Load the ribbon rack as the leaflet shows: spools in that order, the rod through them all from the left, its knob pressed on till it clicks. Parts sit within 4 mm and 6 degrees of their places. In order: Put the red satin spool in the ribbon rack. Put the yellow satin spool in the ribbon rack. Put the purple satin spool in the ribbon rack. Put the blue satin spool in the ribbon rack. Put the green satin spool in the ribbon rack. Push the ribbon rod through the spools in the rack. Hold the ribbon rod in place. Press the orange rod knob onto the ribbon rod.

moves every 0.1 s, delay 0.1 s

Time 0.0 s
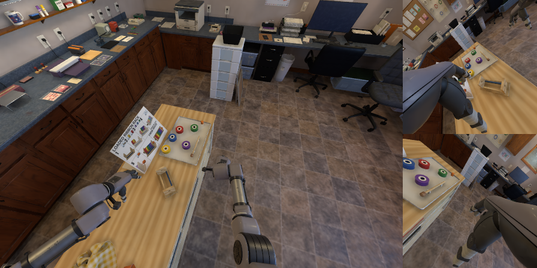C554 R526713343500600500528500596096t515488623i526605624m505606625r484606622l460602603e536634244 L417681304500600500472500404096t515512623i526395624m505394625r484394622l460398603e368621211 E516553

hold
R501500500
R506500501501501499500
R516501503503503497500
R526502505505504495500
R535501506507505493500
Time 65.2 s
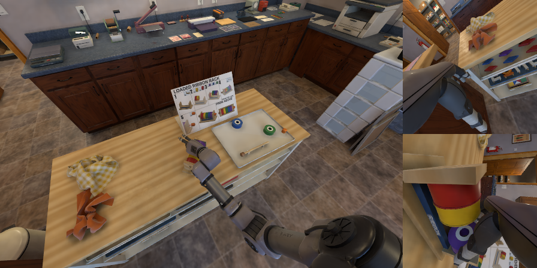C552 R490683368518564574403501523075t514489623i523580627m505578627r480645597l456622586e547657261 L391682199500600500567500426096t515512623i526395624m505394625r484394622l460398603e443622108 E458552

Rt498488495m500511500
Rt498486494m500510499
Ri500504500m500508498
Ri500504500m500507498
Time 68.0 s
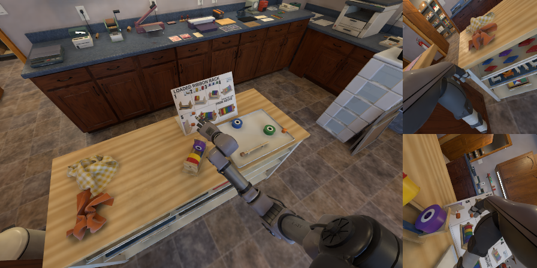C552 R505661375510579560420471552096t512476617i525600625m505600626r480645597l456622586e565654272 L391682199500600500567500426096t515512623i526395624m505394625r484394622l460398603e443622108 E458552

R517498509495510513500
R517498509495510513500
R517498509496511513500
R516497509496511513500
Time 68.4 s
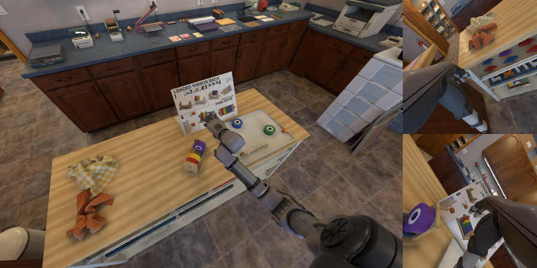C552 R513661379501585552439460568096t512476617i525600625m505600626r480645597l456622586e575652276 L391682199500600500567500426096t515512623i526395624m505394625r484394622l460398603e443622108 E458552

R516496510495510513500
R517496510495510513500
R516497508496511513500
R516498509496511513500
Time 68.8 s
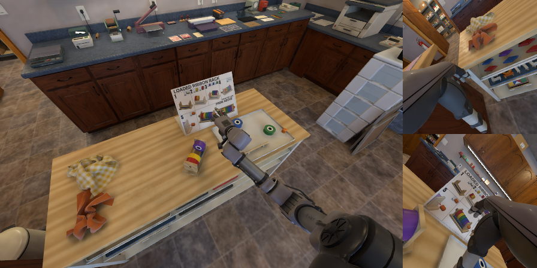C552 R520659383492588546459455579096t512476617i525600625m505600626r480645597l456622586e583648280 L391682199500600500567500426096t515512623i526395624m505394625r484394622l460398603e443622108 E458552

R517500511496510513500
R518502513496510513500
R519504515495511513500
R520506516495511514500
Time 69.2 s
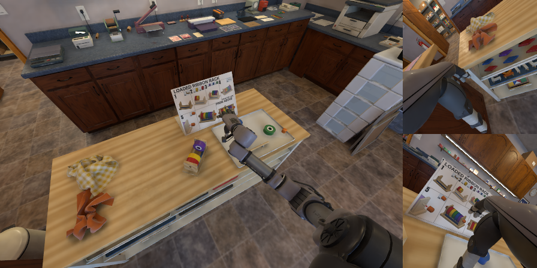C552 R527659388481588543482454587096t512476617i525600625m505600626r480645597l456622586e591644283 L391682199500600500567500426096t515512623i526395624m505394625r484394622l460398603e443622108 E458552

R520507517496510513500
R521507516496510513500
R520507515495511513500
R520507515495511513500
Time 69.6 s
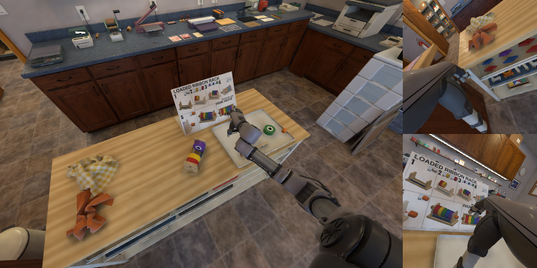C552 R536662395470586540505459591096t512476617i525600625m505600626r480645597l456622586e596639286 L391682199500600500567500426096t515512623i526395624m505394625r484394622l460398603e443622108 E458552

R520507515496510513500
R521507516496510513500
R521507517496511513500
R520506518496511513500
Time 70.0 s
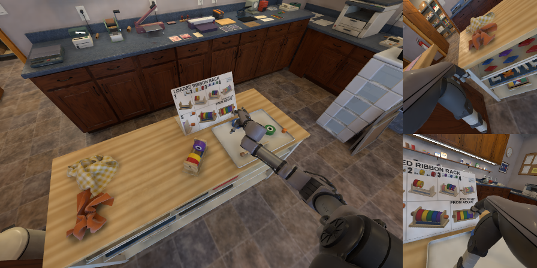C552 R544665402459582540527469591096t512476617i525600625m505600626r480645597l456622586e599636289 L391682199500600500567500426096t515512623i526395624m505394625r484394622l460398603e443622108 E458552

R519506517496510513500
R520507517495511513500
R519508517496510512500
R515509515497508510500
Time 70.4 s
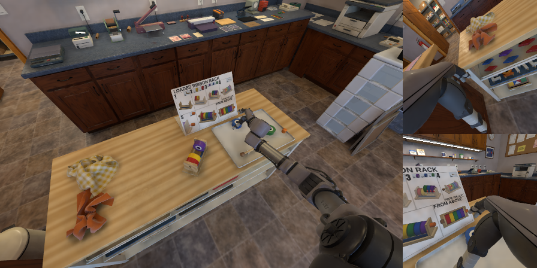C552 R552667408450576541544481588096t512476617i525600625m505600626r480645597l456622586e598634292 L391682199500600500567500426096t515512623i526395624m505394625r484394622l460398603e443622108 E458552

R512511512497507508500
R509514509
R506518509500502501500
R504518508
